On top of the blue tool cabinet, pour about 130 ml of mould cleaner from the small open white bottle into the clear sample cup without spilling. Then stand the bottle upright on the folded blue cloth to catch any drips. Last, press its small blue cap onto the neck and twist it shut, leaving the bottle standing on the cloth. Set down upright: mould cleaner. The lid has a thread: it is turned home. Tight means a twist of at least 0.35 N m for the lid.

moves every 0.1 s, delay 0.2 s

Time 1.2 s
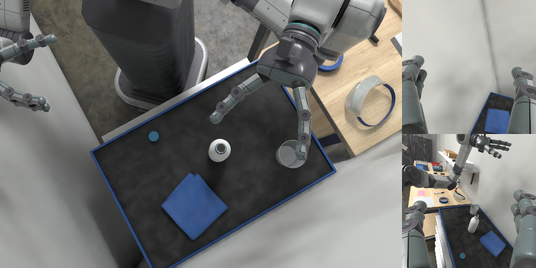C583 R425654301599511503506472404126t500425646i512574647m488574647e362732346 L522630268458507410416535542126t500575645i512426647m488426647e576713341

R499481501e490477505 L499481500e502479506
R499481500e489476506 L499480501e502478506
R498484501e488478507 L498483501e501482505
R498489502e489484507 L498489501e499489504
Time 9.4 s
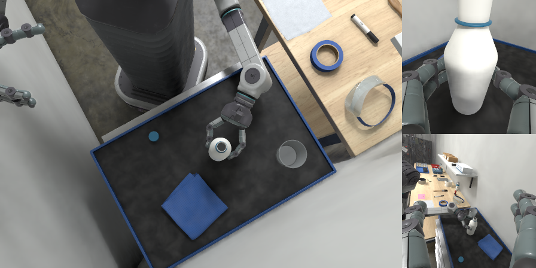C583 R425642300599510503506472404126t500425646i512574647m488574647e352715351 L515751272457526413410500545055t500537645i512466646m488464646e513752411

L499493501
L499497501
hold
L501498501500500501500
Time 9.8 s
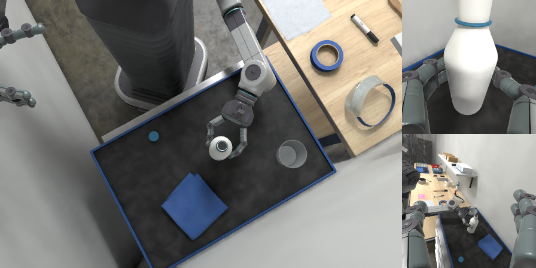C583 R425642300599510503506472404126t500425646i512574647m488574647e352715351 L515746272457526413410500545055t500537645i512466646m488464646e514752410

L505498501500498503500
L511498501501495504500
L517498500502492507500
L521498500502490509500
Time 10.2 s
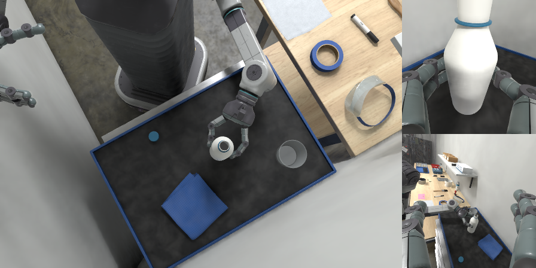C583 R425642300599510503506472404126t500425646i512574647m488574647e352715351 L517746272458525413410498543055t500537645i512466646m488464646e514752410

L525498499503488511500
L528498499503487512500e490502495
L529498499503487512500e489502494
L529499499503487512500
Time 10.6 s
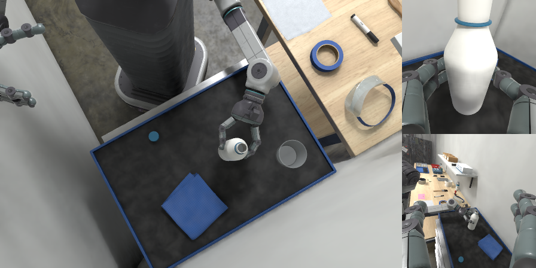C583 R425642300599510503506472404126t500425646i512574647m488574647e352715351 L527746271469524408405483528055t500537645i512466646m488464646e512753410

L528498499503487512500
L526498499504487512500
L524499499504487513500
L519499499503488513500e489503489
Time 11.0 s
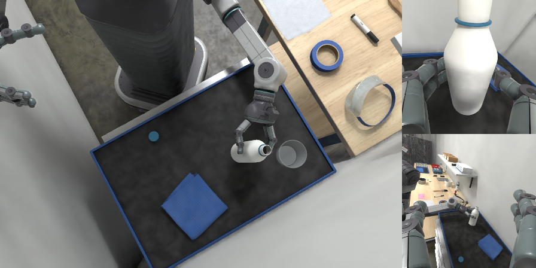C583 R425642300599510503506472404126t500425646i512574647m488574647e352715351 L540746270483524404407464508055t500537645i512466646m488464646e508753407

L509501499502491514500
L501502499502493515500
L496503499502494516500
L494502500501495516500e493500498
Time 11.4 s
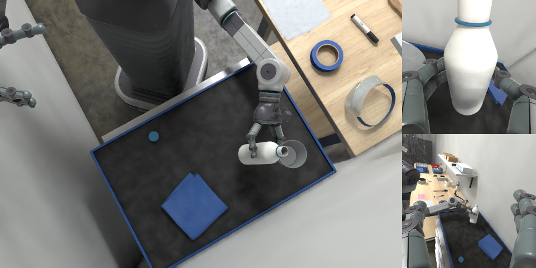C583 R425642300599510503506472404126t500425646i512574647m488574647e352715351 L547747268492526404417445492055t500537645i512466646m488464646e505755403

L495502500501496515500e502500503
L497503500501496515500e502500501
L499505499500496515500e502500501
L499508499500497513500e506499503
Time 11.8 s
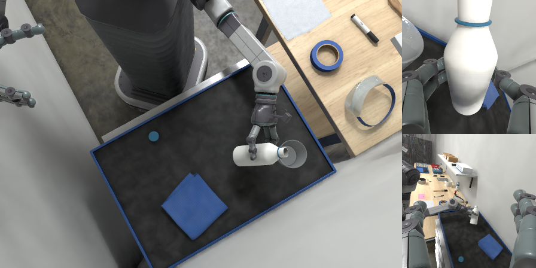C583 R424642300599510503506472404126t500425646i512574647m488574647e352715351 L545749268493526404432428485055t500537645i512466646m488464646e502755403

L499508500501498510500e504499502
L499506500501498507500e499500499
hold
L499500501500500501500
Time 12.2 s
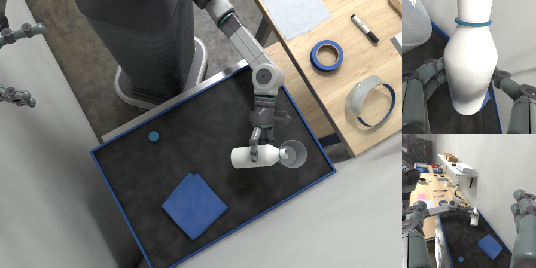C583 R425642300599510503506472404126t500425646i512574647m488574647e352715351 L545753267493526404447417482055t500537645i512466646m488464646e503754404

L500498502
hold
L500498502500499501500
L502499502500498504500
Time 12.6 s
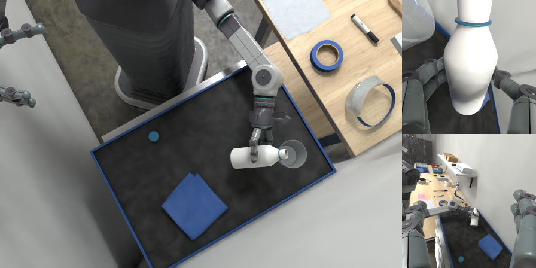C583 R425642300599510503506472404126t500425646i512574647m488574647e352715351 L545754267493526404449416481055t500537645i512466646m488464646e503755404

L503500502500498508500
L504498501500497512500
L504495499500496514500
L505492499501496515500
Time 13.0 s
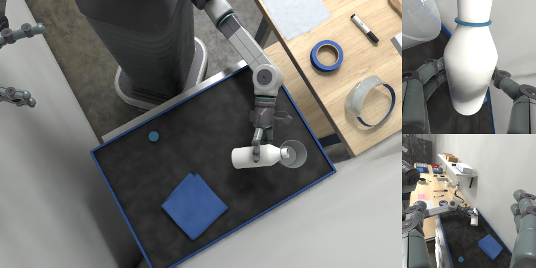C583 R425642300599510503506472404126t500425646i512574647m488574647e352715351 L546755267493526404456412480055t500537645i512466646m488464646e502755403

L505490500501496515500
L503490499501496515500
L501493499501496515500e492501489
L500495500501497511500
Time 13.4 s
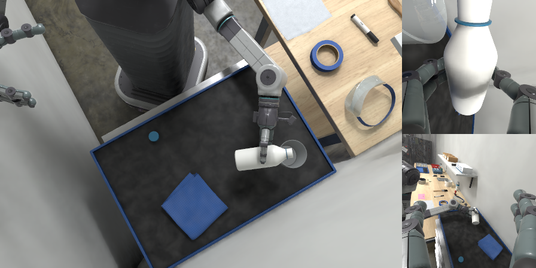C583 R425642300599510503506472404126t500425646i512574647m488574647e352715351 L548752266494525403478405476055t500537645i512466646m488464646e501755400

L499496500500498505500
L500497501500499503500e503501501
L500497501500499503500e508501503
L500497501500499503500e509500504
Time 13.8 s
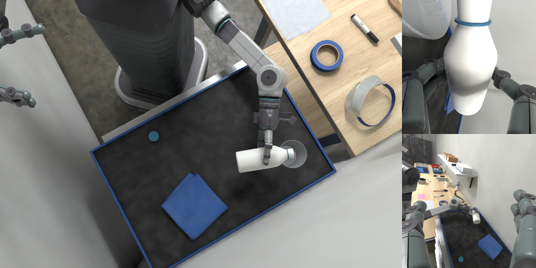C583 R425642300599510503506472404126t500425646i512574647m488574647e352715351 L548751265494526404493404475055t500537645i512466646m488464646e499755397

L499497501500500503500e508499504
L499497501500500503500e504499501
L500498501500499503500e501500499
L500497501500499503500
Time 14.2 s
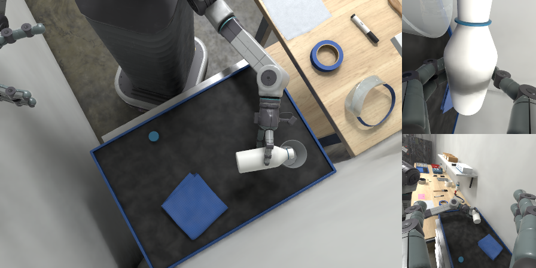C583 R425642300599510503506472404126t500425646i512574647m488574647e352715351 L548750265494526404497403474055t500537645i512466646m488464646e502755399

L500497501500499503500
L500497501500499503500
L500497501
L500497501500500502500
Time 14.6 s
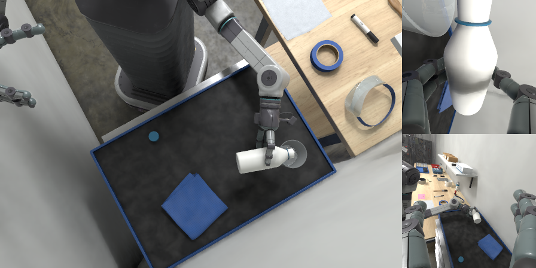C583 R425642300599510503506472404126t500425646i512574647m488574647e352715351 L548750265494526404502403474055t500537645i512466646m488464646e502756398

L500497501500499503500
L499497500500499503500
hold
L500497501500500502500
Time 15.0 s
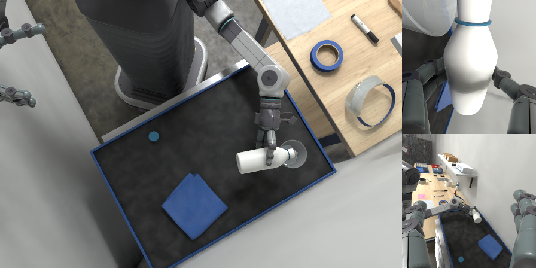C583 R425642300599510503506472404126t500425646i512574647m488574647e352715351 L549750265494526404506404474055t500537645i512466646m488464646e502756398

L500497501500499503500
L500497501
L500497501500500502500
L500497501500500502500
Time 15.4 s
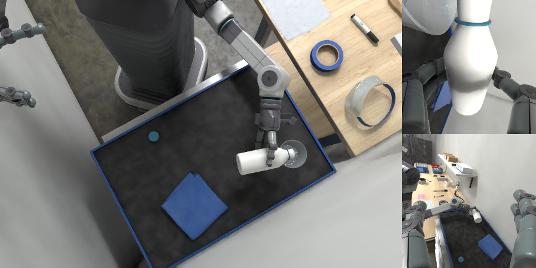C583 R425642300599510503506472404126t500425646i512574647m488574647e352715351 L549749264494526404509404474055t500537645i512466646m488464646e501756397

L500498501500499502500
hold
L499497502500500501500
L499497502500500502500
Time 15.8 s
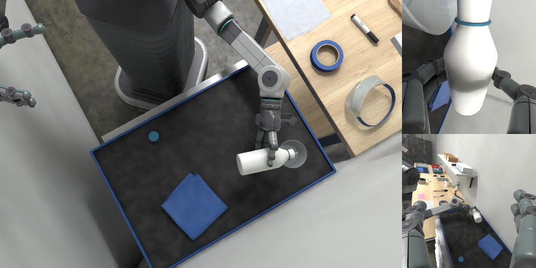C583 R425642300599510503506472404126t500425646i512574647m488574647e352715351 L549749264494526404512404474055t500537645i512466646m488464646e501756397

L500497501
L500498501500500501500
L500498501500499501500
hold
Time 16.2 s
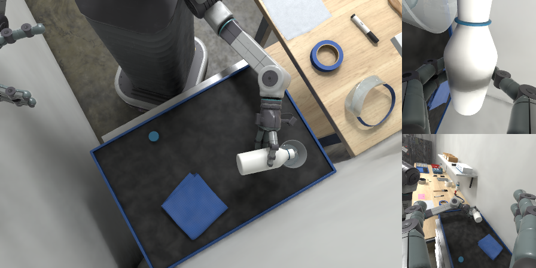C583 R425642300599510503506472404126t500425646i512574647m488574647e352715351 L549749264494526404514405474055t500537645i512466646m488464646e501756396

L500497501500500501500
hold
L500498501500500501500
hold
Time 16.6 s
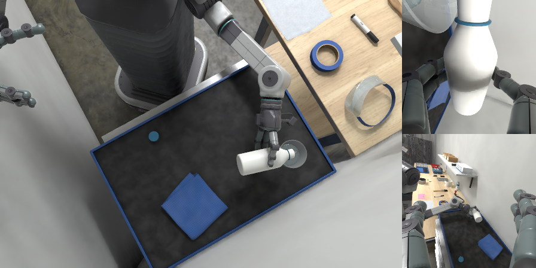C583 R425642300599510503506472404126t500425646i512574647m488574647e352715351 L549749264494526404516405473055t500537645i512466646m488464646e501756396

hold
L499499502499501496500
L498501503499502492500
L498502504499503488500
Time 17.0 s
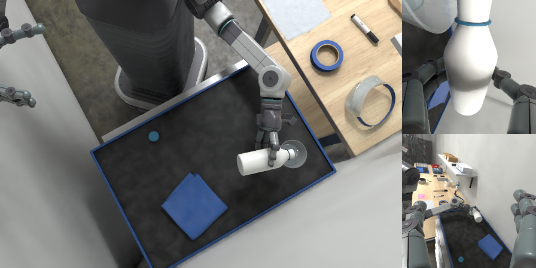C583 R425642300599510503506472404126t500425646i512574647m488574647e352715351 L549749264494526404516405473055t500537645i512466646m488464646e501756396

L497502505499504484500e504499508
L498502505499504483500e504499508
L499503504499504484500e506499508
L498504504499505484500e507498508
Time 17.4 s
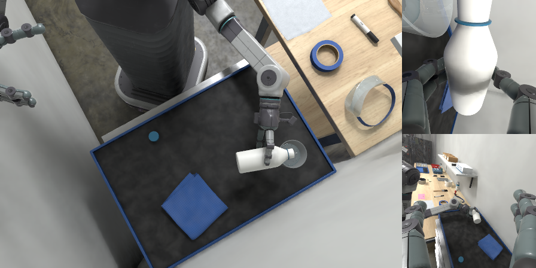C583 R425642300599510503506472404126t500425646i512574647m488574647e352715351 L548750265494526404495403475055t500537645i512466646m488464646e503755399

L496506504499505484500
L496505503499503488500
L497503502499502492500
hold
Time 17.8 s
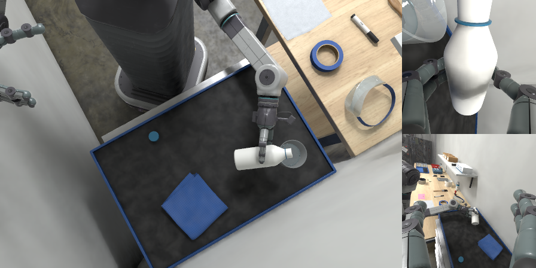C583 R425642300599510503506472404126t500425646i512574647m488574647e352715351 L547753266494526404470407477055t500537645i512466646m488464646e505755403

hold
hold
hold
hold
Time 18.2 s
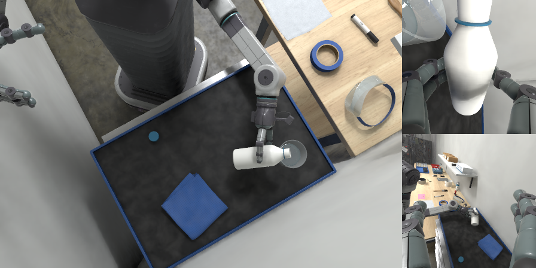C583 R425642300599510503506472404126t500425646i512574647m488574647e352715351 L547754267494526404466409478055t500537645i512466646m488464646e506754404

hold
hold
L498498502499501496500
L497498502499502492500
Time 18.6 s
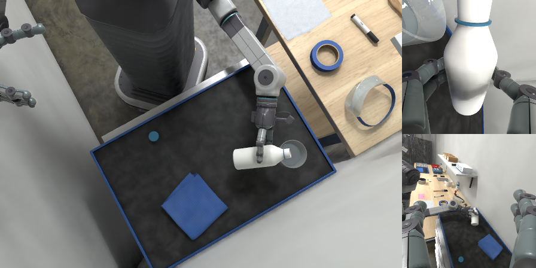C583 R425642300599510503506472404126t500425646i512574647m488574647e352715351 L547754267494526404466409478055t500537645i512466646m488464646e506754404

L497497503499503489500
L497494504499504487500
L497490504499505485500
L498487504499505483500
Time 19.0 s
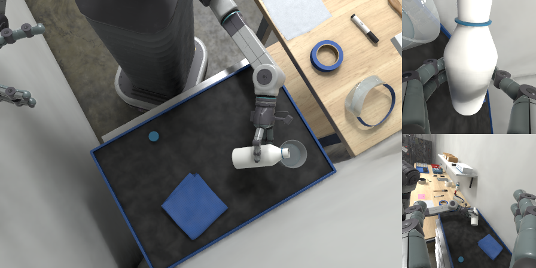C583 R425642300599510503506472404126t500425646i512574647m488574647e352715351 L546754267494526404453414480055t500537645i512466646m488464646e507754406

L500489504499504483500e510498505
L501491504498505483500e510498505
L503491504498505483500
L504490503499505483500
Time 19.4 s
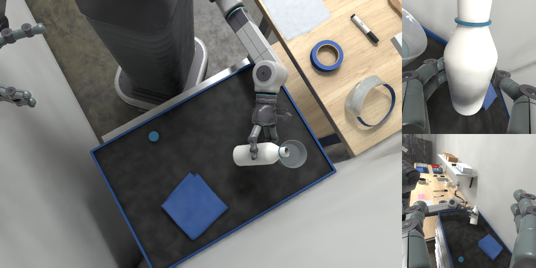C583 R425642300599510503506472404126t500425646i512574647m488574647e352715351 L546749268494526404432429485055t500537645i512466646m488464646e512753409

L501488500498506483500
L494487495497507483500
L479489487497509484500
L466492479497511486500
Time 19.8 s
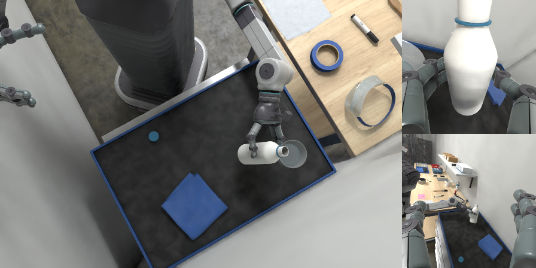C583 R425642300599510503506472404126t500425646i512574647m488574647e352715351 L546746268492525404414449494055t500537645i512466646m488464646e519751411

L457495473496512487500e508505478
L454496472496512488500
L453497472497512489500
L455496473497511490500
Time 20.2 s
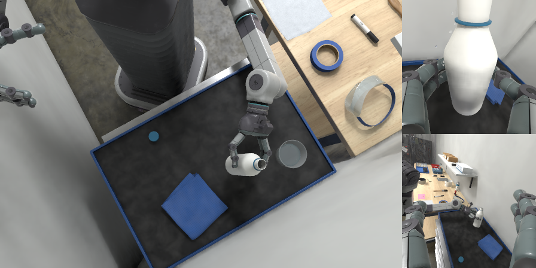C583 R425642300599510503506472404126t500425646i512574647m488574647e352715351 L531743258481523404406468511055t500537645i512466646m488464646e524752405

L455496473497512490500e506503467
L454497473497512489500e505502464
L455497473497512489500e505500463
L456498473496511490500e503499462
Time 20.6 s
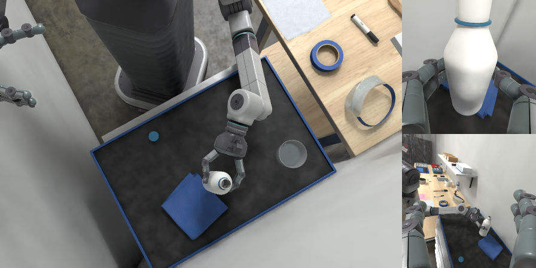C583 R425642300599510503506472404126t500425646i512574647m488574647e352715351 L511743245468523408406484529055t500537645i512466646m488464646e528754392

L462504477497509492500e500499468
L468512482498507494500e498499475
L479515489499504496500e497499485
L489514495e496500493
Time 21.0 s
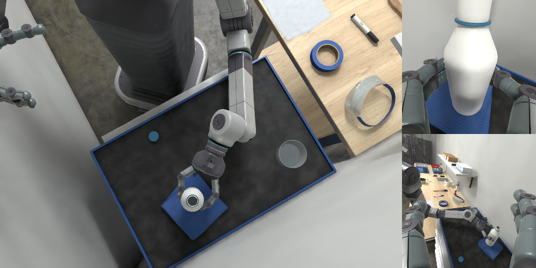C583 R425643300599510503506472404126t500425646i512574647m488574647e352715351 L493745234458524412410499543055t500537645i512466646m488464646e529754377

L495509500500501500500e497500497
L499502501
hold
hold
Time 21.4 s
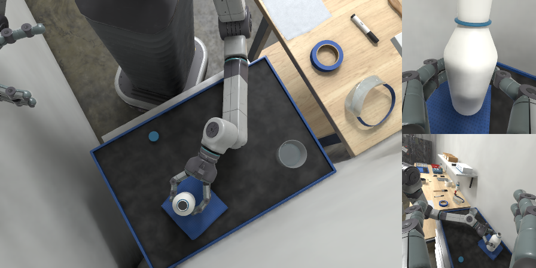C583 R425642300599510503506472404126t500425646i512574647m488574647e352715351 L488750231456524414411501546055t500537645i512466646m488464646e528754374

hold
L500499501
L500500501
L500500502
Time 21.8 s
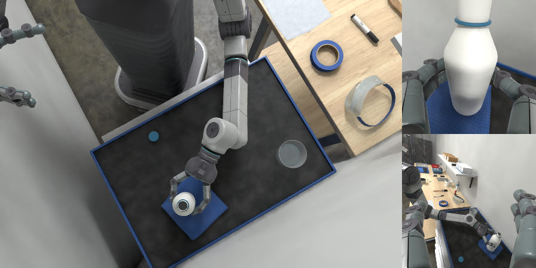C583 R425642300599510503506472404126t500425646i512574647m488574647e352715351 L488750231456524414411501546055t500537645i512466646m488464646e528754373

L499501502501500500500
L499501501
L500502501
L500503501
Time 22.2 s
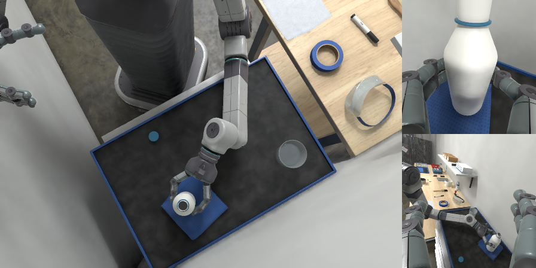C583 R425642300599510503506472404126t500425646i512574647m488574647e352715351 L488752231456525414411501546055t500537645i512466646m488464646e528754373

L499503502
L499498502
hold
hold
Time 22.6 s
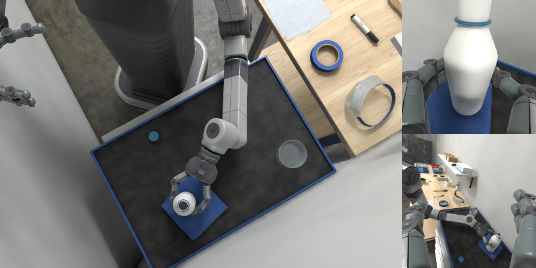C583 R425642300599510503506472404126t500425646i512574647m488574647e352715351 L489752231456525414411501546055t500537645i512466646m488464646e528754373

L500498501
hold
hold
Rt500505500i500495500m500495500 Lt500484497i500513498m500513498
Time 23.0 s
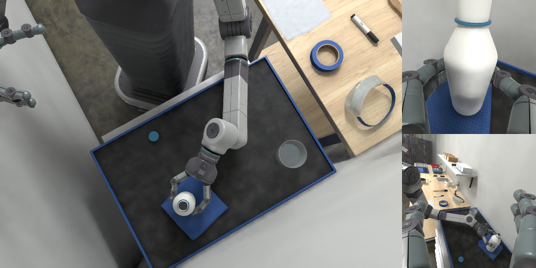C583 R425642300599510503506472404126t500425646i512574647m488574647e352715351 L489752231456525414411500546055t500537645i512466646m488464646e528754373

Rt500510500i500490500m500490500 Lt500499500i500501500m500501500
Rt500512500i500489500m500489500 Lt500501500i500499500m500499500
Rt500510499i500489499m500489499 Lt500501500i500499500m500499500
Rt500508500i500489500m500489500 Lt500501500i500498500m500498500
